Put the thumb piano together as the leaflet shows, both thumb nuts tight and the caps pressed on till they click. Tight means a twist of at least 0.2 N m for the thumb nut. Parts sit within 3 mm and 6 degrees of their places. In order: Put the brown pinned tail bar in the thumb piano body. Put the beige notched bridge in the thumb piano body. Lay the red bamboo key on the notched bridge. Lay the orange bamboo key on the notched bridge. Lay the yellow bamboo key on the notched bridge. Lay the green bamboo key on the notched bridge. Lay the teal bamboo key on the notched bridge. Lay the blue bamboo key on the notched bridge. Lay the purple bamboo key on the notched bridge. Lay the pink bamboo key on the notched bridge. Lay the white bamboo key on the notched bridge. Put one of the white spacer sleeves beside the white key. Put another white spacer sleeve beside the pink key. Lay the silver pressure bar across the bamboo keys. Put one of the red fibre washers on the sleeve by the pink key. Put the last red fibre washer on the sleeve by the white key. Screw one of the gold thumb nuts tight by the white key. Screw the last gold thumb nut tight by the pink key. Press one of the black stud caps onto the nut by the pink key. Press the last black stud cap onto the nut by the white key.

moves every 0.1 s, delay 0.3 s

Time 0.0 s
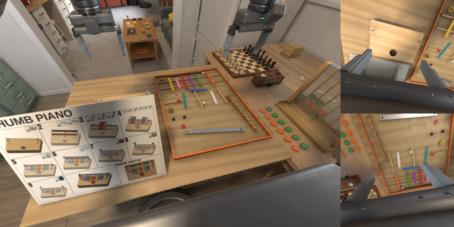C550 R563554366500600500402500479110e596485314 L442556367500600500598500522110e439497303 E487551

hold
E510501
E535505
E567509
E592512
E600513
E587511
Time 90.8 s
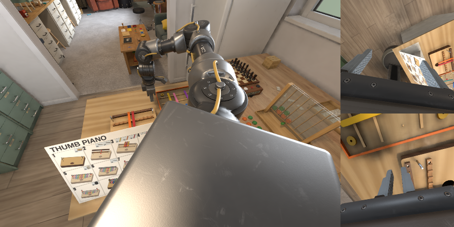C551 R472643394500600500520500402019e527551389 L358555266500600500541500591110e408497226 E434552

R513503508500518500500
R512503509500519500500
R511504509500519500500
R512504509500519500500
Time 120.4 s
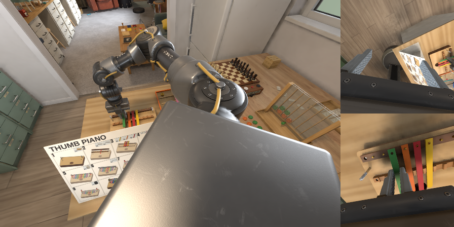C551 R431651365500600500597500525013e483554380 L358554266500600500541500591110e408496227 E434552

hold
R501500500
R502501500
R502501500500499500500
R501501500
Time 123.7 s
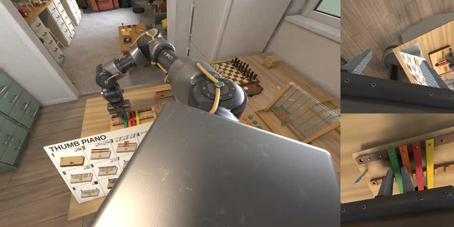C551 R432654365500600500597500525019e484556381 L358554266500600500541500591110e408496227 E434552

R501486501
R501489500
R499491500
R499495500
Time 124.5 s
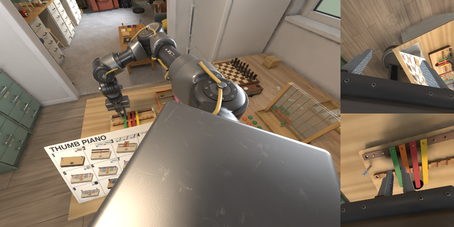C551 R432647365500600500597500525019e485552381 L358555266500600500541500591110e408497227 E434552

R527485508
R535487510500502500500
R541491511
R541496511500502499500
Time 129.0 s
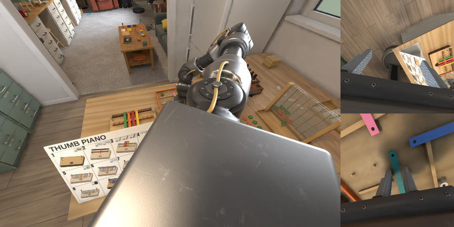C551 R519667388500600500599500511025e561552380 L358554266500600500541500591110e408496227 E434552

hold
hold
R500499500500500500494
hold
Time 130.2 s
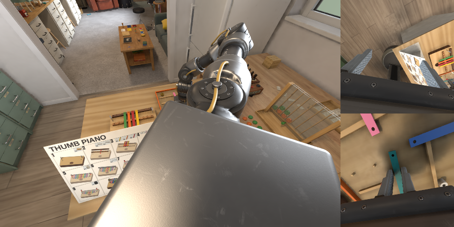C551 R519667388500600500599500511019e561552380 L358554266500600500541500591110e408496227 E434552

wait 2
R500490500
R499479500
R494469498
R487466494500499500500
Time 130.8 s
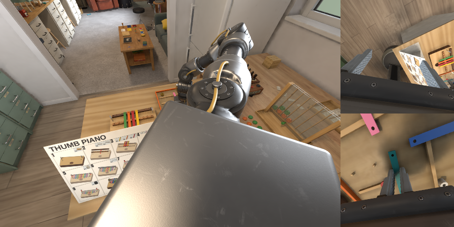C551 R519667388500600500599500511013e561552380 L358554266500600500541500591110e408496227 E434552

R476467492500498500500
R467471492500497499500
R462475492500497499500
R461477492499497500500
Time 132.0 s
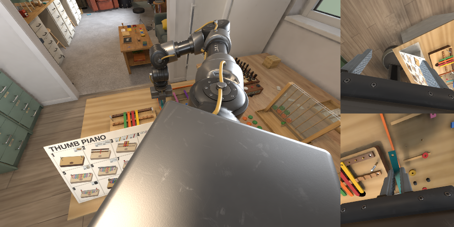C551 R486640379500600500598500519013e541550387 L358554266500600500541500591110e408496227 E434552

R460502489500498500500
R461506489500498500500
R471515492
R483523495500499501500
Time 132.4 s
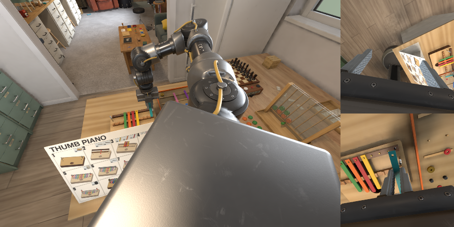C551 R468641375501600500597499523013e522550389 L358555266500600500541500591110e408496226 E434552

R493523498
R499517499
R501509500
hold
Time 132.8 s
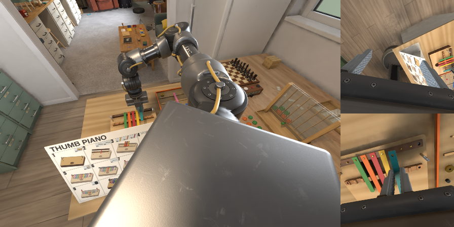C551 R456647372501600500597499525013e508554388 L358555266500600500541500591110e408496227 E434552

hold
hold
hold
hold
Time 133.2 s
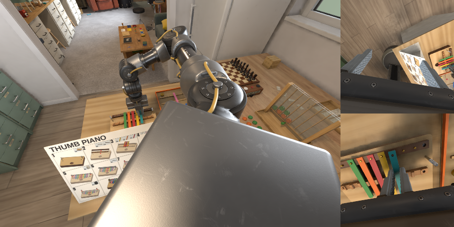C551 R455652372500600500597500525013e507556387 L358554266500600500541500591110e408496226 E434552

R500501500
R499502500
R499502500
R499502500
R499502500
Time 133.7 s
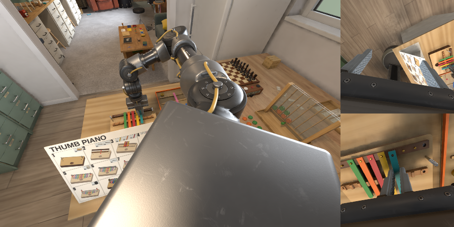C551 R455652372500600500597500525013e507556387 L358554266500600500541500591110e408496226 E434552

R499501501
hold
hold
hold
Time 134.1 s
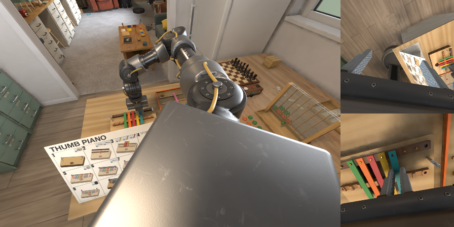C551 R455653372500600500597500525013e507557387 L358554266500600500541500591110e408496226 E434552

R500501499
R500502498
R500502499
R500502500e497497500
R500502500e497497500
Re499500500
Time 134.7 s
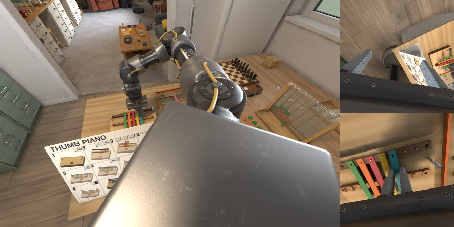C551 R455653372500600500597500525013e506557387 L358554266500600500541500591110e408496226 E434552

hold
hold
hold
R501501500
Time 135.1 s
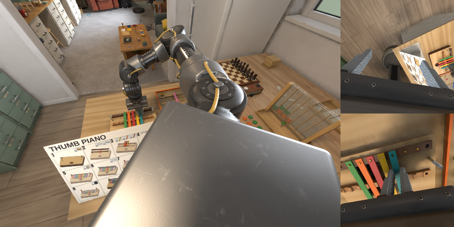C551 R455653372500600500597500525013e506556387 L358554266500600500541500591110e408496227 E434552

hold
R501501500
hold
hold
hold
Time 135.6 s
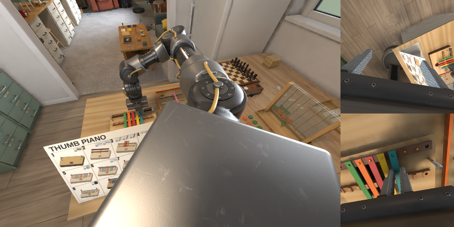C551 R455654372500600500597500525013e506556387 L358554266500600500541500591110e408496227 E434552

R500500500500500499515
R500500500500500499506
R500500500500500500500
hold
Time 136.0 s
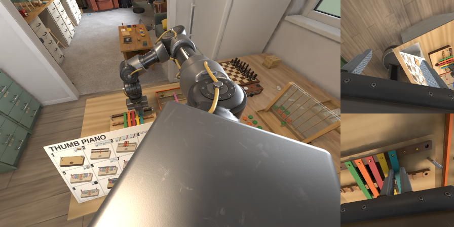C551 R455654372500600500597500525013e506556387 L358554266500600500541500591110e408496227 E434552

hold
hold
hold
hold
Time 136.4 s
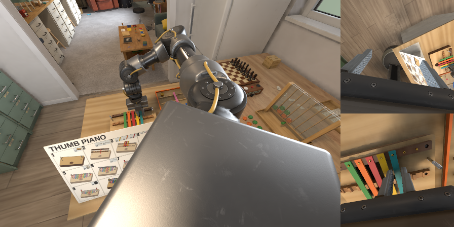C551 R455654372500600500597500525019e506556387 L358554266500600500541500591110e408496227 E434552

R500495500
R500489500
R500486500
R500486500
R500489499
R500492500
R500496500
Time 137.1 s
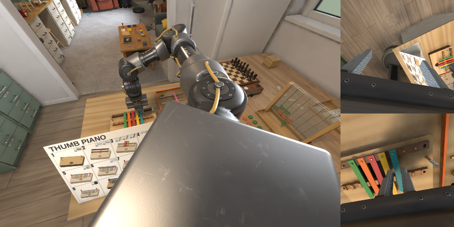C551 R455650372500600500597500525019e507554387 L358554266500600500541500591110e408496227 E434552

hold
hold
R507492503500497500500
R515485507500493500500
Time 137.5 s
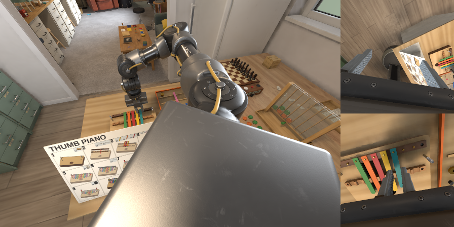C551 R455647372500600500597500525019e508553388 L358554266500600500541500591110e408496227 E434552

R525484512500488500500
R532488515500483500500
R535493517500481500500
R534498516500481500500
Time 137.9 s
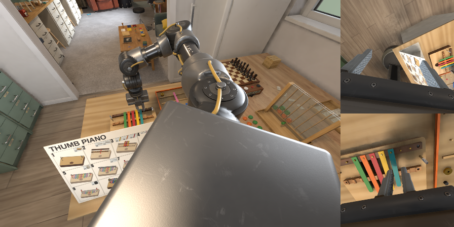C551 R458644373500600500596500529019e512551388 L358554266500600500541500591110e409496227 E434552

R532501515500482499500
R532502514500482499500
R532502514500481500500
R533502514500481500500
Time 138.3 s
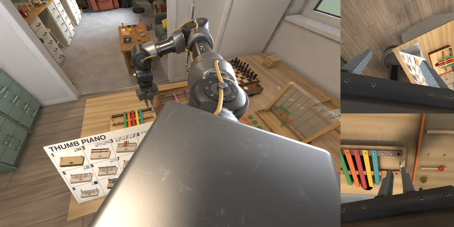C551 R471640380500600500585500553019e527550389 L358554266500600500541500591110e408496227 E434552

R533501514500481500500
R533501514500481500500
R534502514500481500500
R535503514500481501504
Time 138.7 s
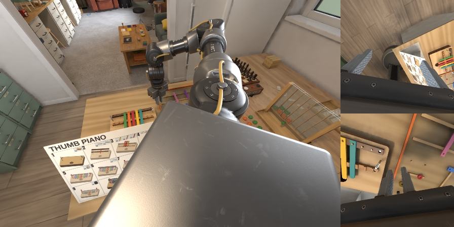C551 R485641386500600500567500574019e541550387 L358554266500600500541500591110e408496227 E434552

R536505514500481501500
R537508514500481502503
R538510514500481502500
R539511513500482502500
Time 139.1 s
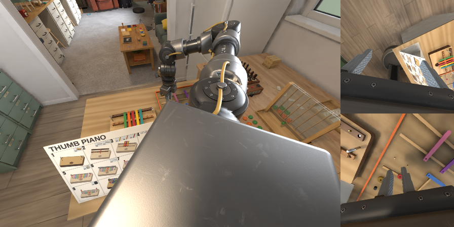C551 R499642392500600500545500589019e554550383 L358554266500600500541500591110e408496227 E434552

R540511512501482503500e529500484
R539511512501481503503e527501484 Le500501500
R539510512501481503500e523500485
R538510512501481503504e519498487
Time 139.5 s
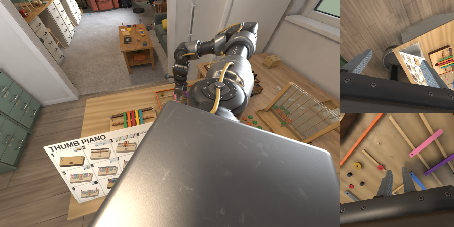C551 R515646398497600499519501598022e566549378 L358554266500600500541500591110e408496227 E434552

R536512511501483503500e514498490
R531515510501485502500e508499494
R518516507500491502500e501502499
R507515502500496501500e496503503
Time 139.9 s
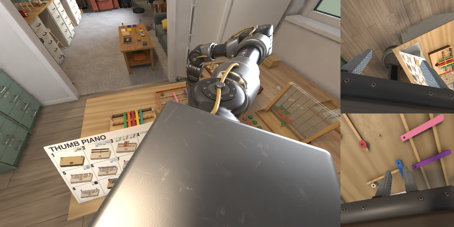C551 R531651403493600499492501600026e576549372 L358554266500600500541500591110e408496227 E434552

R501509501
hold
R500500499
hold
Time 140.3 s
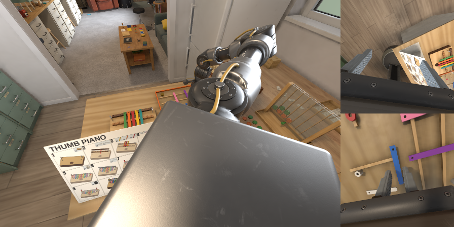C551 R540658406491600498478500597026e578550371 L358554266500600500541500591110e408496227 E434552

hold
hold
R499503500
R499505499500501500503
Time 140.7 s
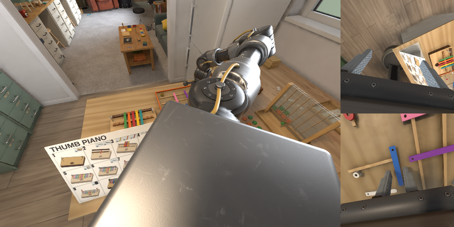C551 R540659406491600498477500597026e577551371 L358555266500600500541500591110e408497227 E434552

R498508499
R498510499
R498511499500500500495
R498510499
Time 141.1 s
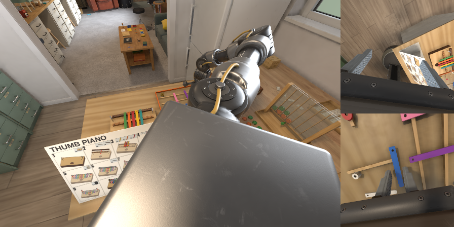C551 R540661406491600498478500598029e577551371 L358555266500600500541500591110e408497226 E434552

R499507499
R499504499e495498504
hold
hold
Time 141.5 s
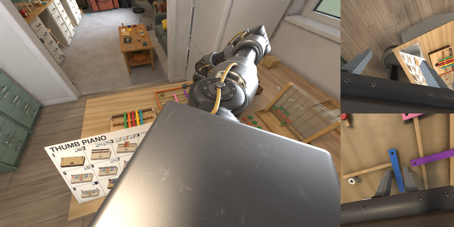C551 R539665406491600498478500598024e574551373 L358555266500600500541500591110e408497226 E434552

hold
R500500500
hold
hold
R500500500500501500476
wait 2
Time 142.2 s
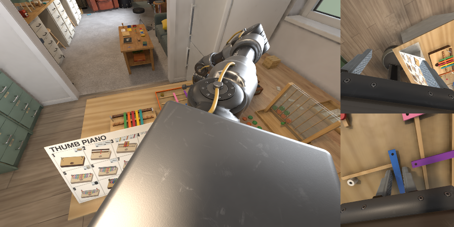C551 R538666405491600498478500598024e572551374 L358555266500600500541500591110e408496226 E434552

hold
hold
hold
R501489500
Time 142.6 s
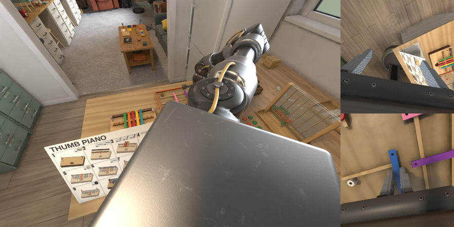C551 R538666406490600498479500598013e572551374 L358555266500600500541500591110e408496226 E434552

R499478499500501499500
R489471495500505499500
R478470491499510498500
R469475489499514498500
R464482489499517497500
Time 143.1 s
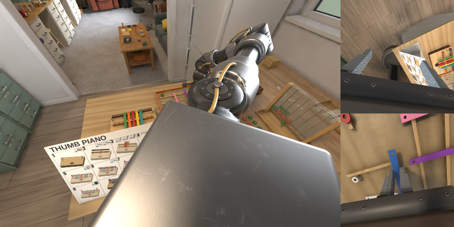C551 R538660405491600498481500598013e575550372 L358555266500600500541500591110e408496226 E434552

R461487489499518497500
R460489489499518497500
R461490488499518498500
R461489487500519498500
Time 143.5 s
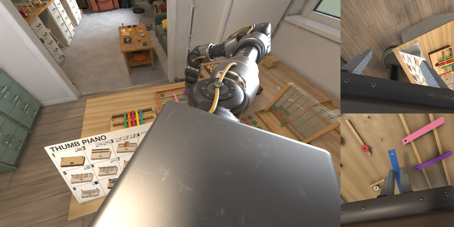C551 R525650401494600499502501600013e574549373 L358555266500600500541500591110e408496227 E434552

R462488487500519497500
R461488488500518497500
R459490487500518498500
R457493485500518498500
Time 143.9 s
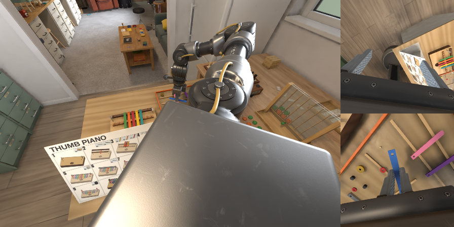C551 R509646396497600500528501596013e564550379 L358555266500600500541500591110e408496227 E434552

R456496484500517499500
R456498483500515500500
R457499483500515500500
R457499483500515500500e456499507
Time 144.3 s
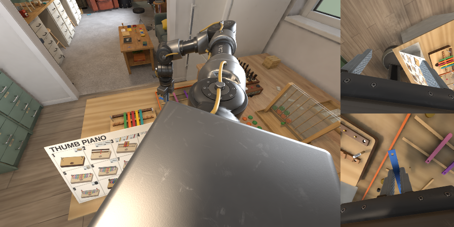C551 R494642391500600500550500587013e549550385 L358555266500600500541500591110e408496226 E434552

R457498483500514500500
R456498483500514500500
R457499482500514500500
R457500481500514501500
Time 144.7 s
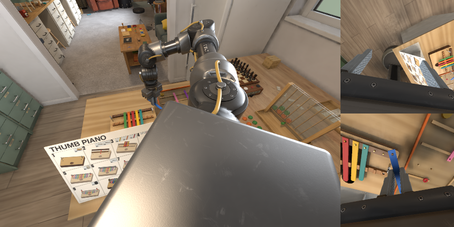C551 R473642383501600500569499572013e531551388 L358554266500600500541500591110e408496227 E434552

R457501481500514501500e453496496
R457502482500514500500e452494492
R456500483500514500500
R458500483500514500500
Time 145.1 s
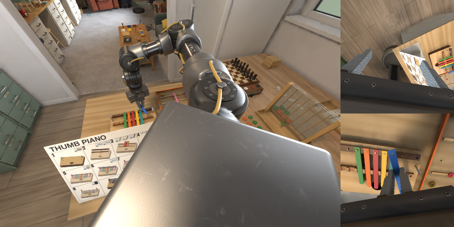C551 R455641376500600500583500556013e512551388 L358554266500600500541500591110e408496227 E434552

R459502483500514500500
R460505483500514501500
R469514487500510501500
R480523492501506500500
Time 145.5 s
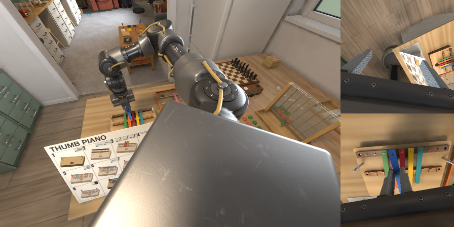C551 R437642369501600500592499538013e493550384 L358554266500600500541500591110e408496227 E434552

R492523496501503500500
R498518498
R501509500
R501503500
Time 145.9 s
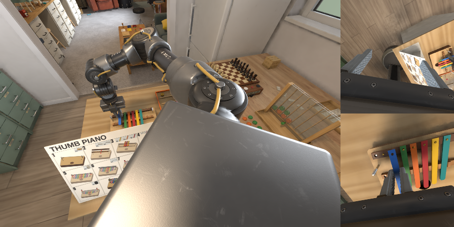C551 R426649364501600500597499526013e479554379 L358554266500600500541500591110e408496227 E434552

hold
hold
R500501499
hold
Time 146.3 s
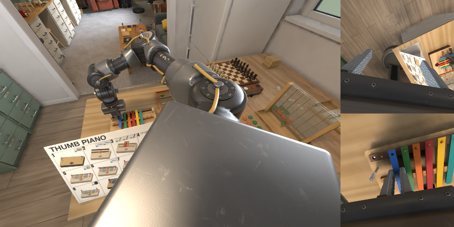C551 R425652364500600501597499525013e478558378 L358554266500600500541500591110e408496227 E434552

R501501499
hold
R501500500
hold
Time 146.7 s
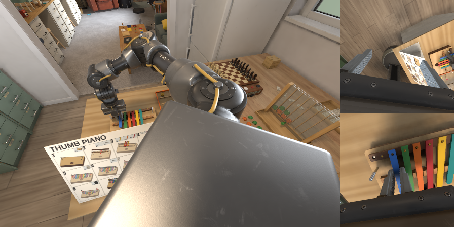C551 R426653364500600501597499525013e478558378 L358554266500600500541500591110e408496227 E434552

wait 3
R501501500
R500502500
R500503500
hold
R501502500
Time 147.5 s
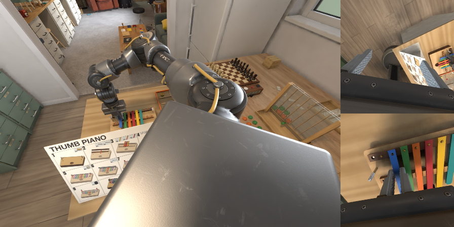C551 R426653364500600500597499525013e478558378 L358554266500600500541500591110e408496227 E434552

hold
hold
hold
hold
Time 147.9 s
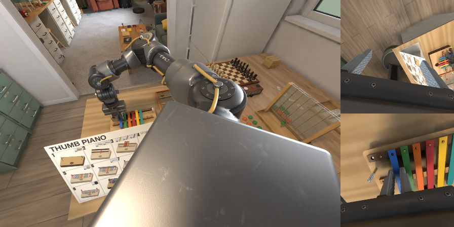C551 R426654364500600501597499525013e478559378 L358554266500600500541500591110e408496227 E434552

hold
R500501499
hold
hold
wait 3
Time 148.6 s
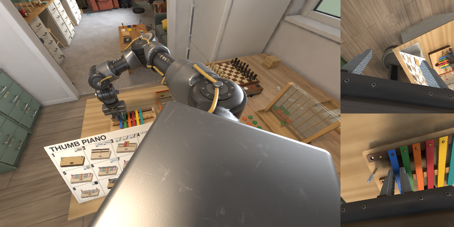C551 R426654364500600501597499525013e478559378 L358554266500600500541500591110e408496227 E434552

R500500500500500500515
R500500500500500500506
hold
hold
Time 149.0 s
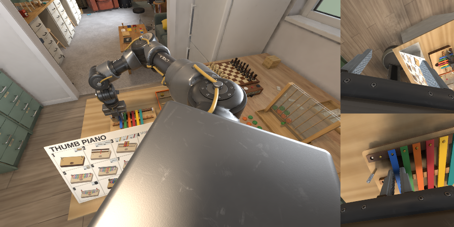C551 R426654363500600500597499525013e478559378 L358554266500600500541500591110e408496227 E434552

hold
R500499500
hold
hold
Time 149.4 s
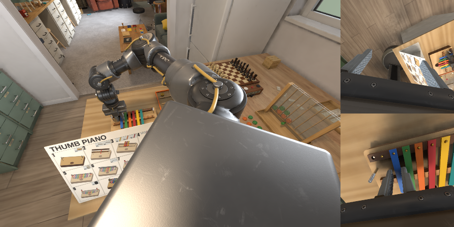C551 R426655364501600500597499525019e478559378 L358554266500600500541500591110e408496227 E434552

hold
hold
R500494500
R500488499
